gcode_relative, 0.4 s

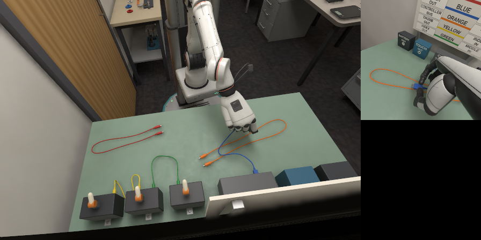R 590 53 71, -1 30 -95, 100 -1 -2, 1, tips 25 50 154, 29 81 157, 9 64 89, -15 61 79, -31 60 72. Base. Camera 927 -282 748, -56 8 -82, 27 96 -9

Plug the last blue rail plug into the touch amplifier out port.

G91 G1 X12.4 Y19.5 Z-0.2 A0.2 B0.1 C-14.3 S0.0
M100 (thumb) 1.2 0.1 0.0
